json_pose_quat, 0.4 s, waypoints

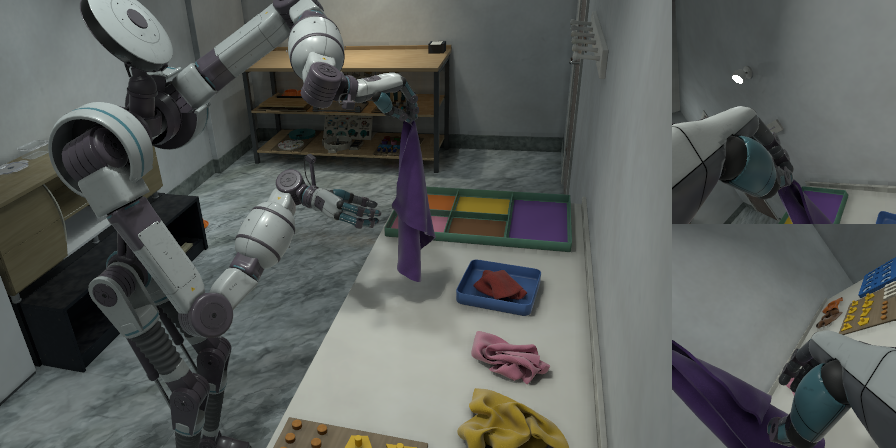R 658 46 290, 94 23 -26, 24 -97 0, 50, tips 21 23 153, 30 93 155, 6 93 155. L 762 63 550, 47 34 -82, -66 -48 -58, 0, tips 24 -57 151, 30 -67 153, 6 -65 155. Base. Camera 917 -1452 1024, -21 87 -45, 98 20 -7
{"right": {"position": [0.658, 0.046, 0.290], "rotation": [0.073, -0.788, -0.096, -0.604], "gripper": 0.050, "thumb": [0.021, 0.023, 0.153], "index": [0.030, 0.093, 0.155], "middle": [0.006, 0.093, 0.155]}, "left": {"position": [0.762, 0.063, 0.550], "rotation": [0.269, -0.848, 0.435, -0.138], "gripper": 0.000, "thumb": [0.024, -0.057, 0.151], "index": [0.030, -0.067, 0.153], "middle": [0.006, -0.065, 0.155]}, "base": [0.000, 0.000, 0.000]}

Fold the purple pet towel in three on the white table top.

{"right": {"position": [0.666, 0.054, 0.290], "rotation": [0.066, -0.789, -0.086, -0.605], "gripper": 0.046, "thumb": [0.021, 0.025, 0.153], "index": [0.030, 0.091, 0.155], "middle": [0.006, 0.092, 0.155]}, "left": {"position": [0.761, 0.063, 0.550], "thumb": [0.025, -0.081, 0.140], "index": [0.030, -0.054, 0.146], "middle": [0.007, -0.053, 0.149]}}
